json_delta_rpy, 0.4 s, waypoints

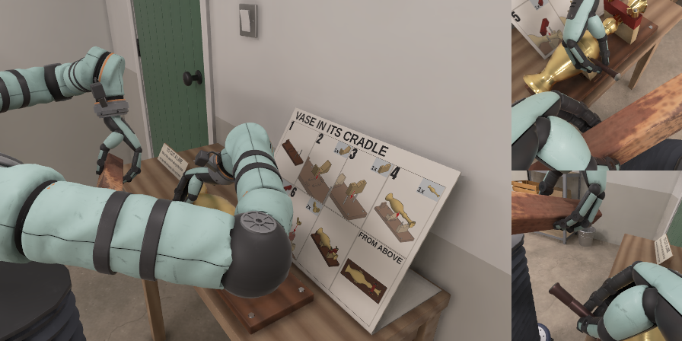R 399 -145 128, -56 14 -81, 29 96 -3, 6, tips 13 29 105, 17 48 105, 3 48 105. L 324 -38 196, -65 -7 -75, -72 37 59, 31, tips 11 -18 104, 18 -61 105, 3 -63 105. Base. Camera 37 -696 522, 66 62 -44, 68 -73 0

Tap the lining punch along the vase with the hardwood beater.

{"right": {"position": {"x": -1.7, "y": 0.6, "z": 1.4}, "grip": 0.00, "thumb": {"thumb_x": -1.0, "thumb_y": 13.0, "thumb_z": -4.0}, "index": {"index_x": -0.6, "index_y": -7.4, "index_z": -2.6}, "middle": {"middle_x": 0.7, "middle_y": -4.3, "middle_z": -1.5}}, "left": {"position": {"x": 0.7, "y": -0.2, "z": 0.3}, "grip": 0.20, "thumb": {"thumb_x": 3.3, "thumb_y": -29.6, "thumb_z": -9.8}, "index": {"index_x": -0.8, "index_y": 18.8, "index_z": -5.3}, "middle": {"middle_x": 0.1, "middle_y": 10.9, "middle_z": -3.0}}, "base": {"forward": -0.1, "left": 0.1, "turn_left": 0.0}}
